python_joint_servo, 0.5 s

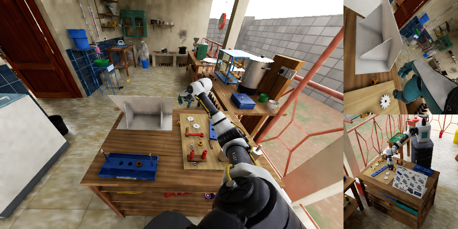R joints 33 56 84 53 -74 -17, 536 -577 994, 10 -17 -98, 99 14 8, 43, tips 15 18 124, 24 76 125, 7 76 125, -10 41 66, -21 39 59. Torso joints 319. Base. Head -40 36. Camera 86 -63 1432, 59 -52 -62, -64 -76 3
arm.servo_j([0.585, 0.973, 1.465, 0.933, -1.294, -0.292])
arm.gripper.move(0.043)
arm.move_thumb(0.015, 0.018, 0.124)
arm.move_index(0.024, 0.076, 0.125)
arm.move_middle(0.007, 0.076, 0.125)
arm.move_ring(-0.010, 0.041, 0.066)
arm.move_little(-0.021, 0.039, 0.059)
torso.move(0.319)
base.move(0.000, 0.000, 0.000)
head.move(-0.700, 0.620)

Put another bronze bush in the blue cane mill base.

arm.servo_j([0.492, 0.955, 1.431, 1.073, -1.160, -0.734])
